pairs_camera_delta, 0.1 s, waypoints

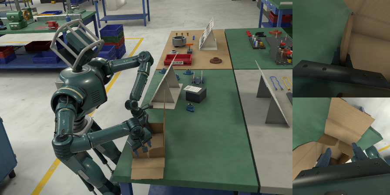R -15 256 1374, 18 63 76, -79 55 -27, 66. L 33 198 1681, 57 75 34, -7 46 -89, 9. Base. Camera 986, -8 -88 -46

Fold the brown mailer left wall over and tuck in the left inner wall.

R: position x=+3 y=+0 z=-2 rotation rx=+1.4 ry=-3.3 rz=-5.8 | L: position x=+24 y=-21 z=+34 rotation rx=+0.2 ry=+1.8 rz=+1.0 grip=-9 | base forward=+0 left=+0 turn_left=+0.0
